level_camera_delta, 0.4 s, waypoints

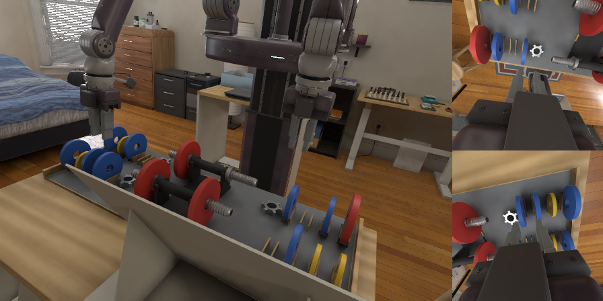R -311 296 679, -4 100 -7, -88 0 47, 32. L 188 230 560, 3 100 7, -88 -1 48, 20. Base. Camera 455, 4 43 90, 100 -9 0

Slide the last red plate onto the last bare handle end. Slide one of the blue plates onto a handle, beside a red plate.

R517501491501500499500 L630551427506500496500 B500500500
